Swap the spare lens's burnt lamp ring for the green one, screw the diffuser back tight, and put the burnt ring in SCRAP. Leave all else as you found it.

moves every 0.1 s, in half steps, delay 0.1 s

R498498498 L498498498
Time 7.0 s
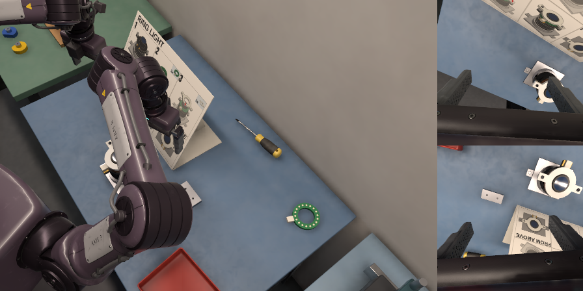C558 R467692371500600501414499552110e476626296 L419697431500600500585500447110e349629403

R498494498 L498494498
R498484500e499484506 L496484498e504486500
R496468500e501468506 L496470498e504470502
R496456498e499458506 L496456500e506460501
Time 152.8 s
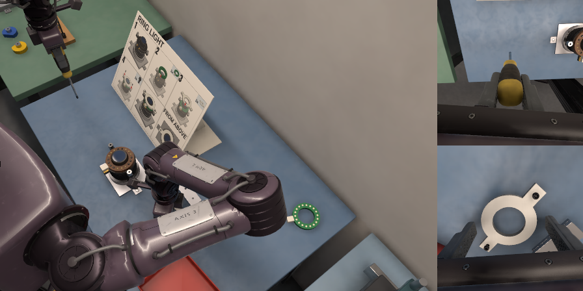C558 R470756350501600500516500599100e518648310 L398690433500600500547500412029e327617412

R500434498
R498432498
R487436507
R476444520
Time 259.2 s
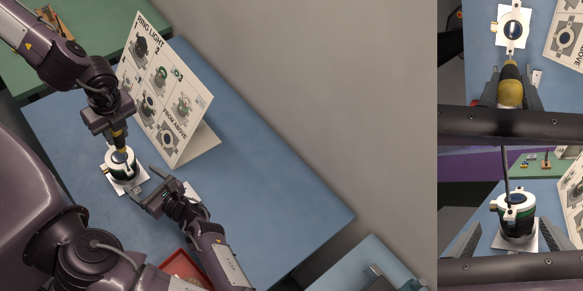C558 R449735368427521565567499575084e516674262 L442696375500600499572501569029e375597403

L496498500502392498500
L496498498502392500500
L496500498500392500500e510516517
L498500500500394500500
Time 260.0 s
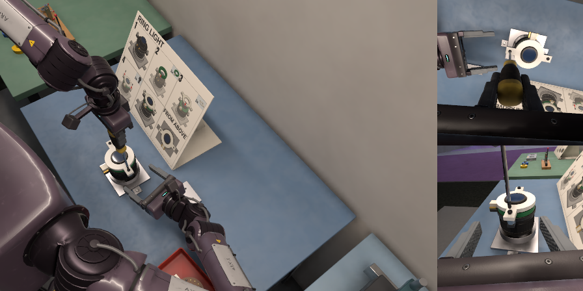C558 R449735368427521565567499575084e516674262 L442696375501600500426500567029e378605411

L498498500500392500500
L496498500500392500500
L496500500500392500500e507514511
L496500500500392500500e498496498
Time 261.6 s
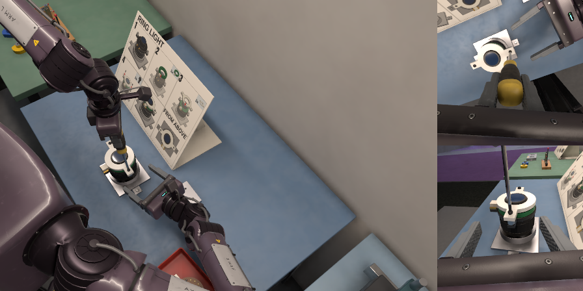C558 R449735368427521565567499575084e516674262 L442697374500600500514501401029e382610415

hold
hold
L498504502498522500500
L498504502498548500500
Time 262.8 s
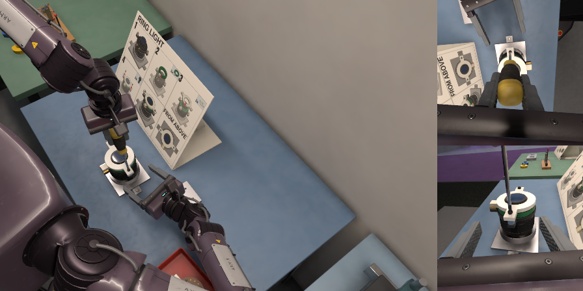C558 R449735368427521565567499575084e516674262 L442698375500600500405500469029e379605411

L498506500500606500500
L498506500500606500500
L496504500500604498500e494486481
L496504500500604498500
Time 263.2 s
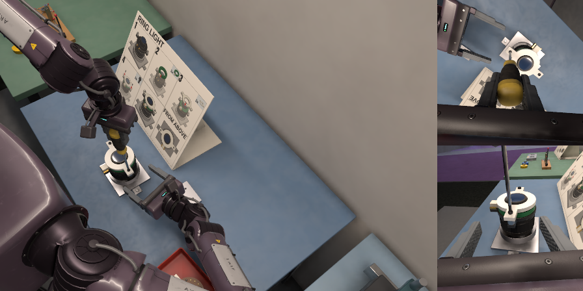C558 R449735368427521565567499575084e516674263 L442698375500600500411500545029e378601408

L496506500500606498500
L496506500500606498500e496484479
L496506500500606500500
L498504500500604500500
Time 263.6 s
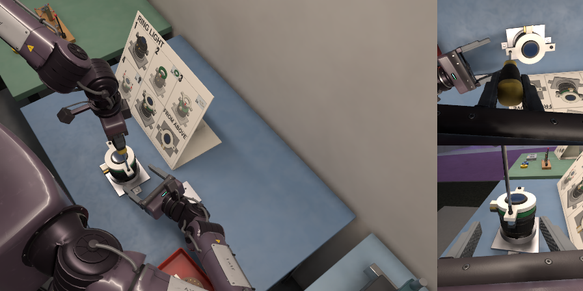C558 R449735368427521565567499575084e516674262 L442698375500600500469500595029e376598403

L496504500500604500500e496486477
L496504500500606498500
L496504500500606498500e500498498
L496504500500606498500
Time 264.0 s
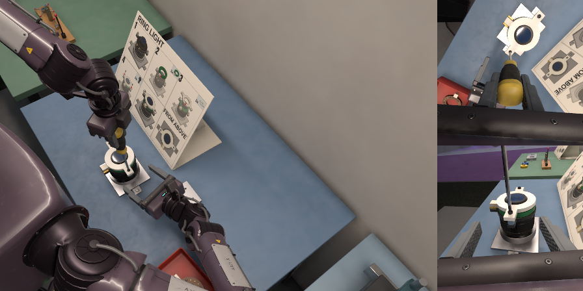C558 R449735368427521565567499575084e516674262 L442698374500600500554500584029e375594399

L498504500500606500500e505504507
L498504500500602500500
L496504502500584500500
L496504502500560498500e500502502
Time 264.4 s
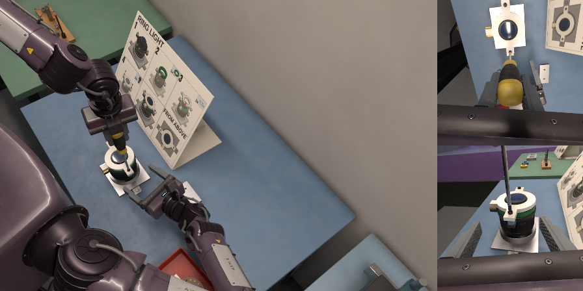C558 R449735368427521565567499575084e516674262 L442698374499600500594501534029e375594399

L496504500500532498500
hold
hold
hold
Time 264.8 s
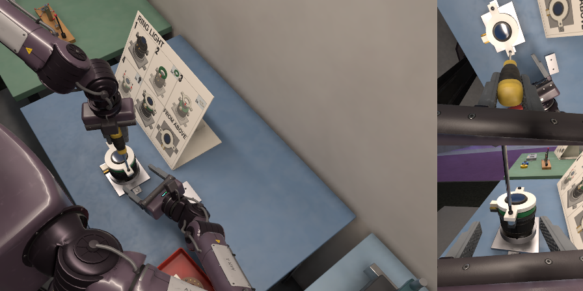C558 R449735368427521565567499575084e516674262 L442698374500600500599500515029e375594399

L496500500
L496498500500502498500
L498492500
L498488500500500500500
L496490500500490500500
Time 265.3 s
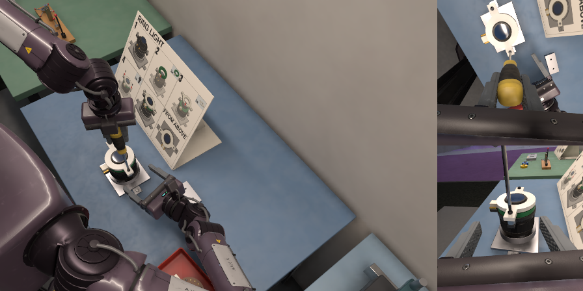C558 R449735368427521565567499575084e516674262 L442697374500600500599500514029e374594399

L494494499500476500500
L494498499500444500500
L496500500500410500500
L498500500500396500500
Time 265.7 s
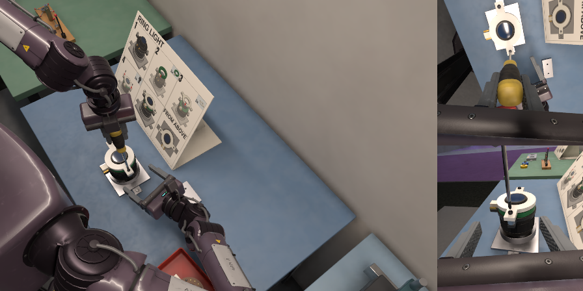C558 R449735368427521565567499575084e516674262 L442696374500600500590500544029e374596401

L498498500500392500500e510514519
L498498500500392500500
L496500500500394500500
L496500500500392500500e510516517
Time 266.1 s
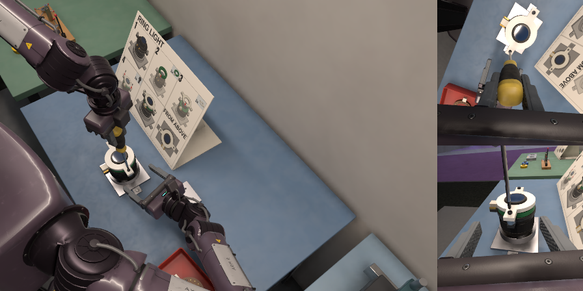C558 R449735368427521565567499575084e516674262 L442696375500600500539500592029e376599405

L498498502500392500500
L498498500500392500500
L496498498500392500500
L496498500502392500500e509514511
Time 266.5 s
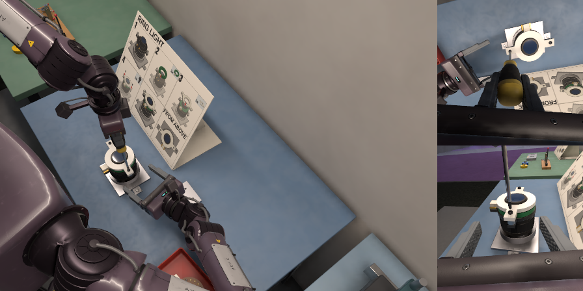C558 R449735368427521565567499575084e516674262 L442696375500600499459501591029e377603409

L496500500502392500500
L496500498500392500500
L496498500500392500500e507514513
L496498500500392500500
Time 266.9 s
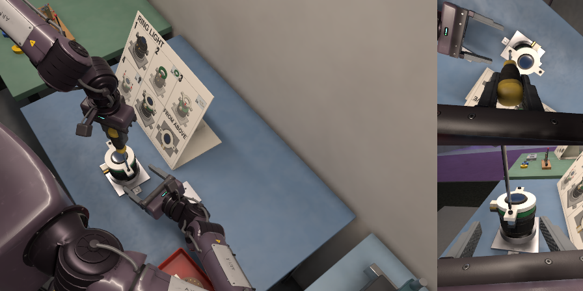C558 R449735368427521565567499575084e516674262 L442696375500600500403500522029e379607413

L496500500500392500500
L498500500500394500500e505510509
L498500500500394500500e498494496
L496500498500392500500e500496498
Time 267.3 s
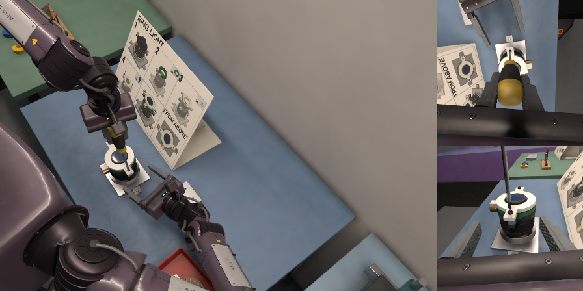C558 R449735368427521565567499575084e516674262 L442696375500600500412500453029e380609415

L494498497500392500500
L494498499500392500500e498500500
L496500500500398500500e496494496
L496500500500424498500
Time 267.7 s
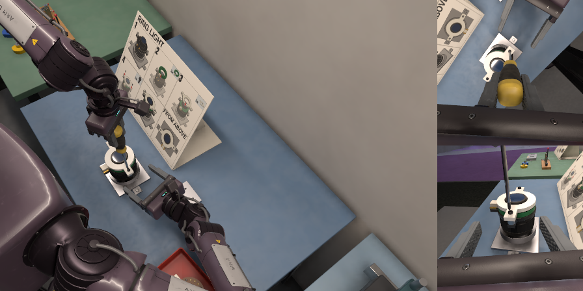C558 R449735368427521565567499575084e516674262 L442696375499600500483500401029e380608414

L496500500500454498500
L496502500498480500500
L498506500500494500500
L498508500
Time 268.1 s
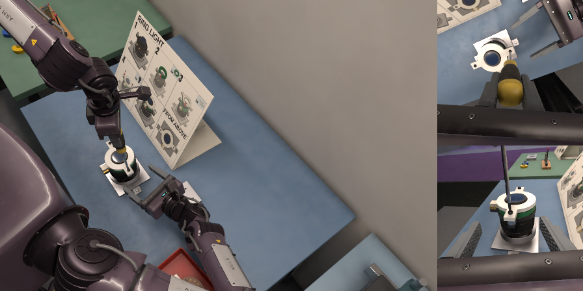C558 R449735368427521565567499575084e516674262 L442697375500600500514500401029e381610415

L498508498500500500500
L498506500
hold
hold
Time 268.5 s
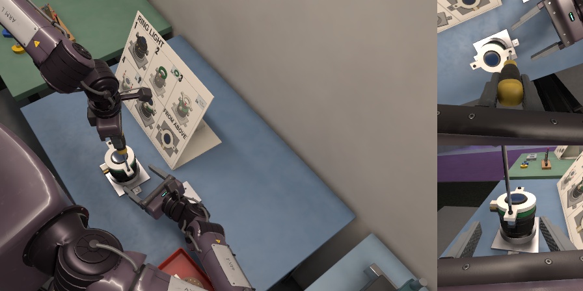C558 R449735368427521565567499575084e516674262 L442698374500600501514501401029e381610415

L498506500500522500500
L498506500500548500500e499492494
L498506500500574498500
L496504500500594498500
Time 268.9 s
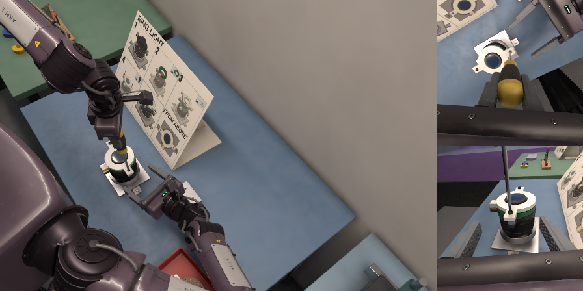C558 R449735368427521565567499575084e516674262 L442698375499600500490500400029e381608414

L498504500500602498500e493486489
L498504500500606500500
L496504498500606498500e493484487
L496504500500604498500
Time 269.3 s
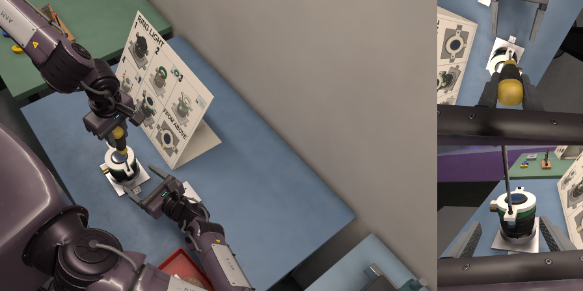C558 R449735368427521565567499575084e516674262 L442698375500600501424500435029e379605411

L496504500500606500500
L498504500500606500500e493486485
L498504500500604500500
L496504500500604500500e496484483
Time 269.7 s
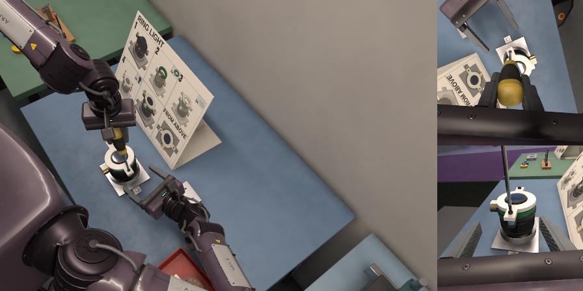C558 R449735368427521565567499575084e516674262 L442698375500600501400500498029e378602409

L496504500500606498500
L496504500500606498500e494484483
L496504500500604500500
L496504500500604500500e496486479
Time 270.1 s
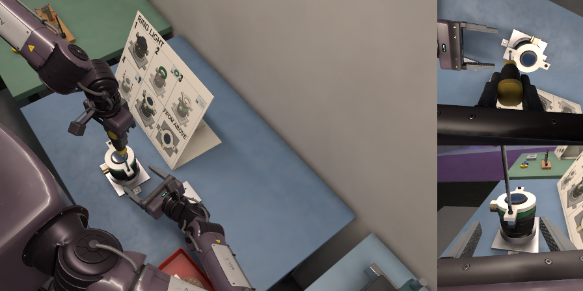C558 R449735368427521565567499575084e516674262 L442698375500600500428500569029e377599405

L496504500500606500500
L496504500500606500500e496484479
L496504502500606500500
L494504501500606500500e499494492
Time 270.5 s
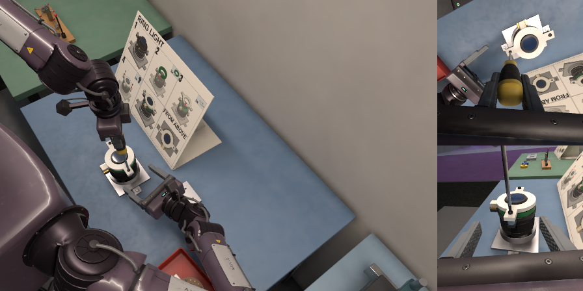C558 R449735368427521565567499575084e516674262 L442698375500600500507500600029e375595399

L494504501500604498500
L496504502500604500500e502498496
L496504500500606500500e508504505
L496504500500602500500
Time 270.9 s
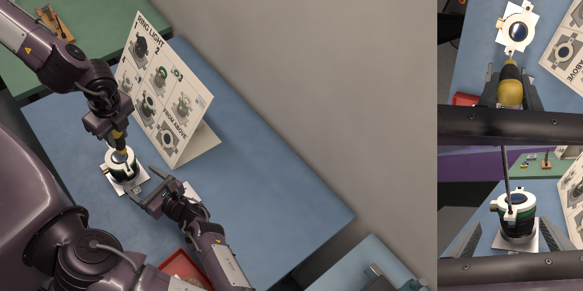C558 R449735368427521565567499575084e516674262 L442698375500600500569500573029e374594398

L496504502500584500500e502500498
L496504502500560500500e505508511
L496504500500532500500
L496504500500512500500
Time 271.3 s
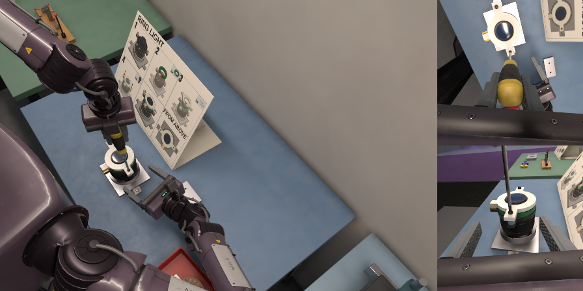C558 R449735368427521565567499575084e516674262 L442698374500600500598500519029e374595399

hold
hold
L496500500
L496496500
L496492502
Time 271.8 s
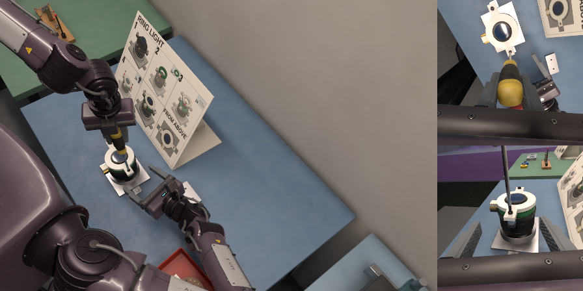C558 R449735368427521565567499575084e516674262 L442698374500600500599500514029e374595399

L494488499
L496490500500492500500
L498496500500476500500
L498500498500442500500
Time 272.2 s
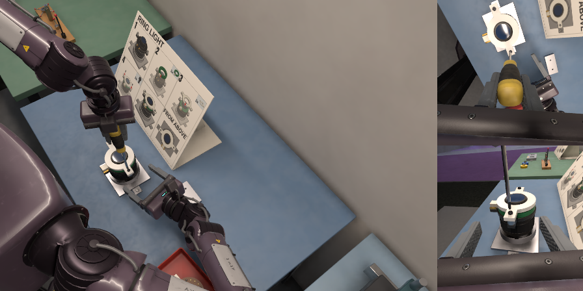C558 R449735368427521565567499575084e516674262 L442696375500600500598500519029e374594399

L498500500500410500500
L498500500500396498500
L496500500500392500500
L496498500500392500500e510514517
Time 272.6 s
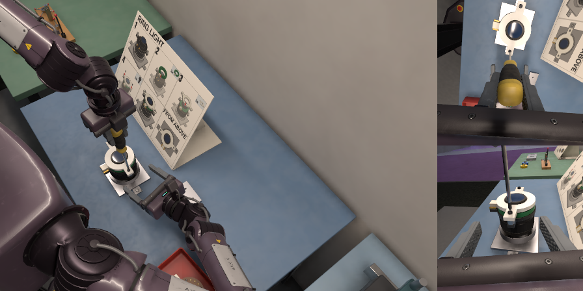C558 R449735368427521565567499575084e516674262 L442696375500600500557500583029e376599405

L498498500500394500500
L498498498500392500500
L496500498500392500500e509516515
L496500500500392500500
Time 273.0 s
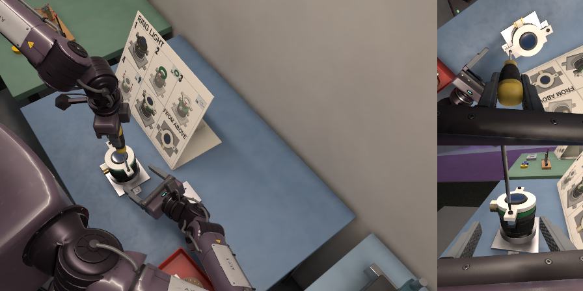C558 R449735368427521565567499575084e516674262 L442696375500600500479500598029e377602409

L496498502500392500500
L496498500500392500500e509516515
L498500500500392500500
L498498500500392500500
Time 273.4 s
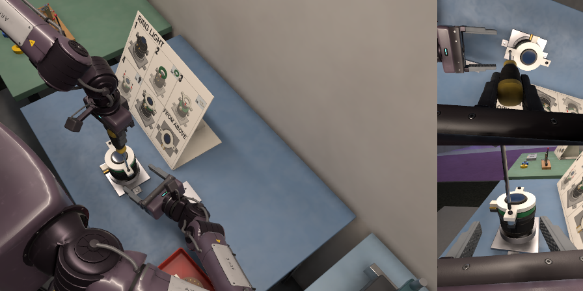C558 R449735368427521565567499575084e516674262 L442696375500600500420500559029e378605411

L496498500500392500500e509514511
L496498500500394500500
L496500500500394500500
L496500500500392500500e504504500
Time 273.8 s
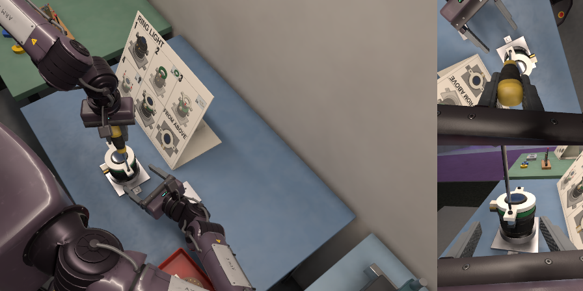C558 R449735368427521565567499575084e516674262 L442696375500600500402500482029e380608414

L496498500500392500500e499492494
L496496498500392500500
L496498498500392500500e500500500
L496500500500392500500e497494494
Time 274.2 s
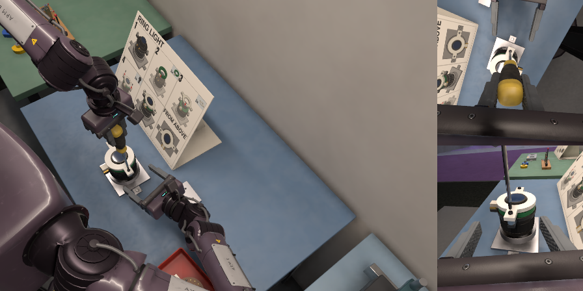C558 R449735368427521565567499575084e516674262 L442696375500600501455500411029e380609415

L496498502500398500500
L496498500498424500500e503508506
L498500500498454500500
L498504500500478500500
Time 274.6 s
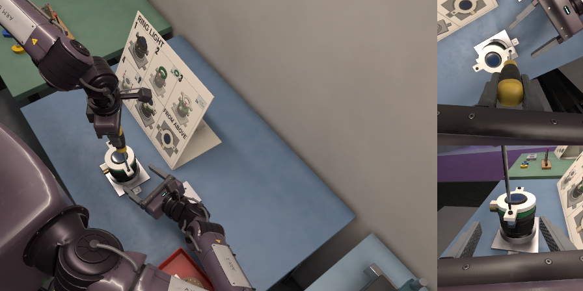C558 R449735368427521565567499575084e516674262 L442696375500600500508500400029e380609415

L496508500
L496510498
L496510498
L496508500
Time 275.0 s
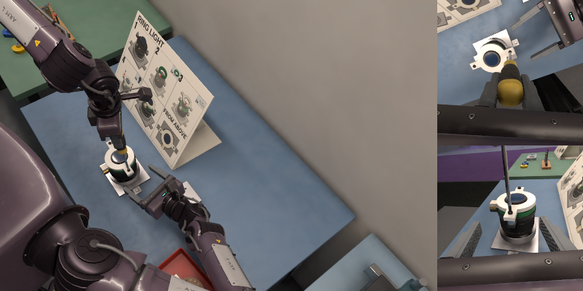C558 R449735368427521565567499575084e516674262 L442698375500600500514500401029e381610416

hold
hold
L498508500500522500500
L496508500500548500500
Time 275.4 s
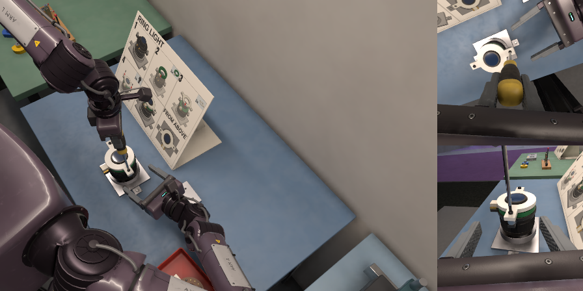C558 R449735368427521565567499575084e516674262 L442698375499600500508500400029e382610415

L496508500500574498500e495492493
L496508500500594498500e493486491
L496508500500602500500e497488492
L498508500500604500500e497488490
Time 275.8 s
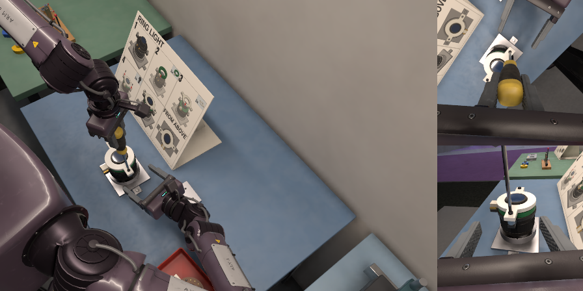C558 R449735368427521565567499575084e516674262 L442698375500600501455500411029e380608414

L496506500500606500500e495488487
L496506500500606500500
L496508500500606500500e495486487
L496508500500606500500e495484485
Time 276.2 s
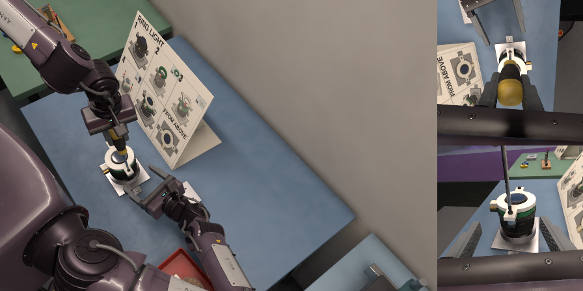C558 R449735368427521565567499575084e516674262 L442698375500600501405500469029e379605411

L496508500500604498500e495486487
L496506500500604500500e497486488
L496506500500606500500
L496506502500606500500e496486483
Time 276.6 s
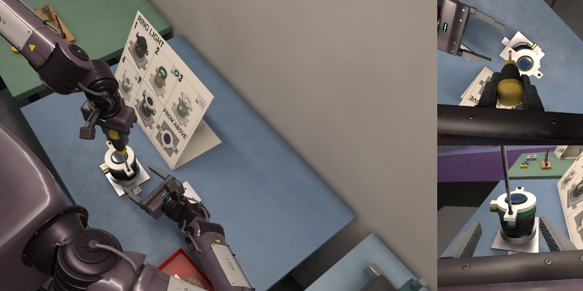C558 R449735368427521565567499575084e516674262 L442698375500600501411500545029e378601407

L496506502500606500500
L496506502500606500500e498486482
L496506500500604500500
L496506500500604500500e498486478
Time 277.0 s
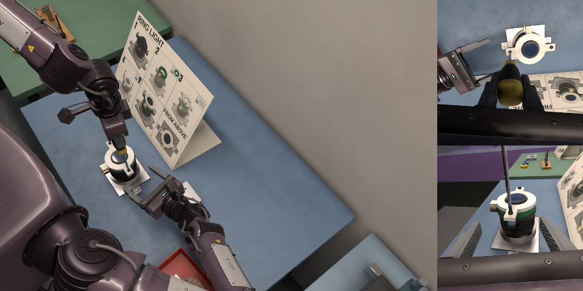C558 R449735368427521565567499575084e516674262 L442698375500600500469500595029e376598404

L496506500500606500500
L496506500500606498500
L496508500500606498500e502496496
L496508500500606500500e504498496
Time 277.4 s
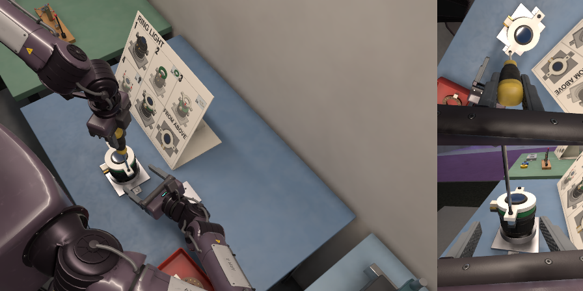C558 R449735368427521565567499575084e516674262 L442698374500600500554500584029e375594399

L496508500500604500500e506502503
L496508500500600500500e503504506
L496506500500584500500
L496506502500562500500
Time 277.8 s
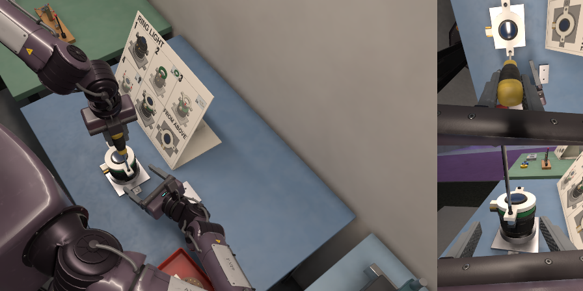C558 R449735368427521565567499575084e516674262 L442698374500600500594500535029e375594399

L496506502500534500500
hold
hold
L496502500
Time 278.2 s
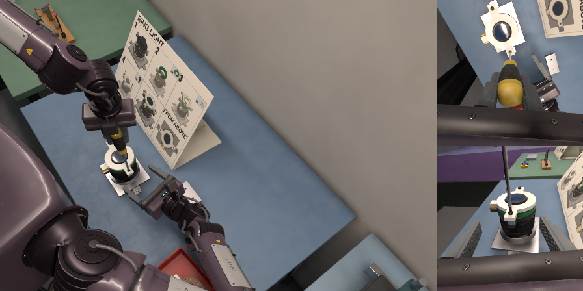C558 R449735368427521565567499575084e516674262 L442698374500600500599500514029e375594398

L496498500e501506512
L496492500e500510516
L498488500e499506512
L498490500500492498500e501504508
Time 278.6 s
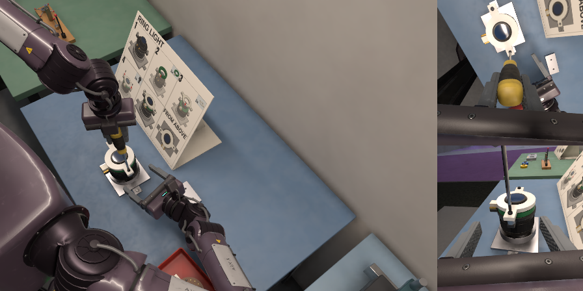C558 R449735368427521565567499575084e516674262 L442697374500600500599500514029e375595400

L498496498500478500500e503504508
L496498498500448500500
L496500500500420500500
L496500500500406500500
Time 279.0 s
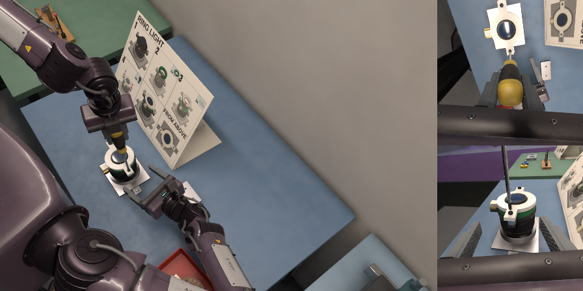C558 R449735368427521565567499575084e516674262 L442696374500600500591500542029e375596401

L496498500500404500500e506512517
L496498500500404498500
L496498500500404498500
L496500500500402500500e510514517
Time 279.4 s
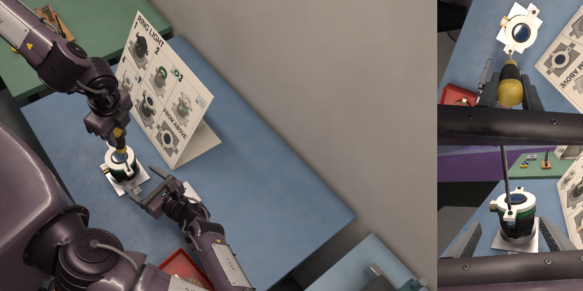C558 R449735368427521565567499575084e516674262 L442696374501600500531500595029e376600407

L498500500500402500500
L498498500500404500500
L496498500500404500500e507514513
L496498500500402500500
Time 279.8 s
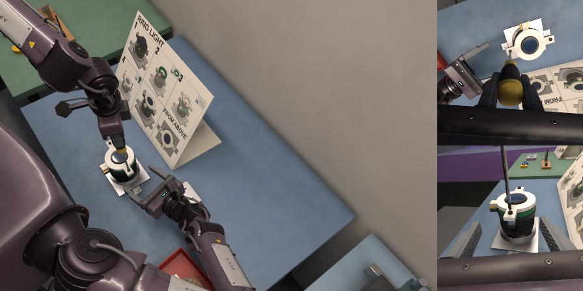C558 R449735368427521565567499575084e516674262 L442696375500600500459500591029e378603410

L496500500500402500500
L496500500500404500500e505508507
L496500500500404500500e502502500
L496500498500404500500
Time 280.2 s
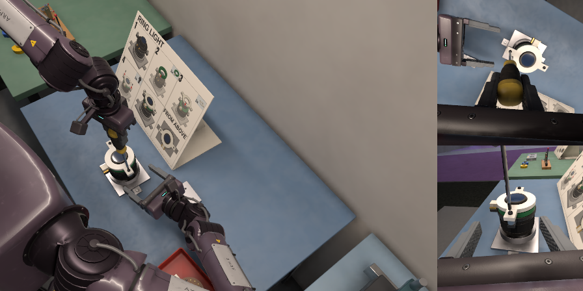C558 R449735368427521565567499575084e516674262 L442696375500600500412500548029e379606412

L496498498500408500500
L496498500500432500500
L496500502500458500500e502502502
L496502500500480500500
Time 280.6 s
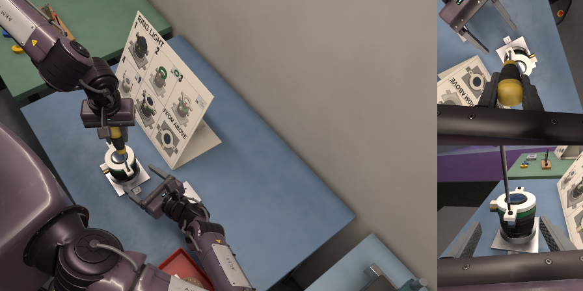C558 R449735368427521565567499575084e516674262 L442696375500600500400500491029e380608414

L496506498
L496512500
L498514502
hold
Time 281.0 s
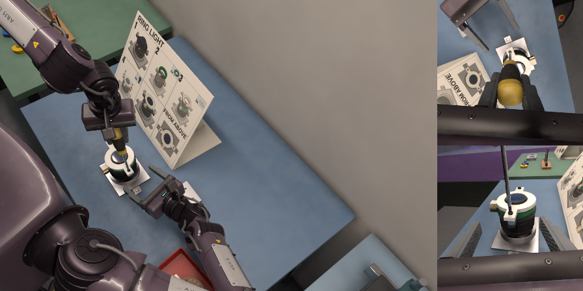C558 R449735368427521565567499575084e516674262 L442698375500600501401500486029e380608414

L496510500
hold
hold
L496510502500518500500
L496510502500538500500
